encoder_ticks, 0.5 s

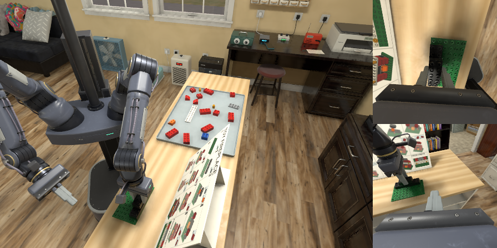R joints -19 41 -20 108 -66 -32 32, 578 -46 127, 61 59 -53, 69 -72 0, 0. L joints -3 54 5 73 -29 59 -13, 583 160 49, 0 0 -100, -58 -81 0, 31. Torso joints 529. Base. Camera 1011 210 765, -72 22 -66, 29 96 0
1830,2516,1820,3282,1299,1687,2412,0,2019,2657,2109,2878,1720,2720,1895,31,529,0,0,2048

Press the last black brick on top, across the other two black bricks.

1830,2515,1819,3284,1301,1686,2409,1,2021,2659,2109,2875,1720,2722,1891,0,530,0,0,2048
